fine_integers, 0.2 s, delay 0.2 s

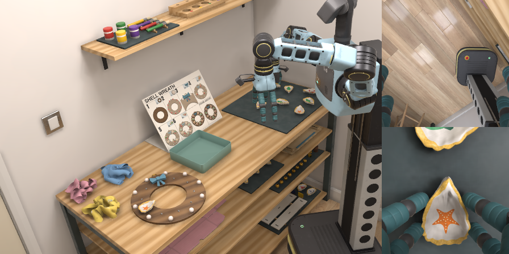R 133 -754 32, 0 0 -100, 64 77 0, 33, tips 19 -24 130, 19 25 130, -19 32 131, -19 -32 131. L 452 355 525, 0 0 -100, 0 -100 0, 112, tips 19 66 131, 19 -66 131, -19 -66 131, -19 66 131. Base. Camera 731 1571 1242, -2 -85 -53, -99 9 -10
13289,-75429,3211,-10712,-29508,-38,3256,1890,-2407,13012,1857,2469,13015,-1857,3174,13130,-1857,-3176,13115,45164,35528,52476,-31414,0,34,11170,1857,6610,13104,1857,-6613,13101,-1857,-6612,13102,-1857,6613,13102,0,0,0

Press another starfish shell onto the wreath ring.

14214,-74367,8275,-11480,-29210,-23,2947,1889,-2303,12981,1857,2274,12963,-1857,2278,12956,-1857,-2313,12939,45174,35529,52468,-31423,0,47,11170,1857,6610,13104,1857,-6613,13101,-1857,-6612,13102,-1857,6612,13102,-13,-9,0
